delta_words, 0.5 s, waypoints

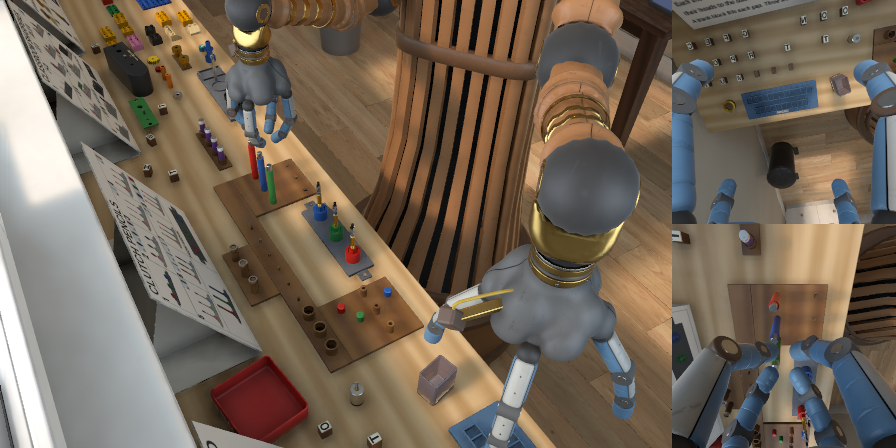R -167 851 1093, 1 100 -1, 96 -1 -27, 26, tips 0 -23 179, 23 0 179, 0 23 179, -22 0 179. L 203 659 406, 0 100 0, -89 0 45, 195, tips 0 110 179, 110 0 179, 0 -110 179, -110 0 179. Camera 1020, -1 72 70, 100 2 0

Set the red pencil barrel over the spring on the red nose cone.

R left 40 down 14 away 43 tipaway 0 open 1t500500500i500500500m500501500r500500500 L right 0 tipaway 0
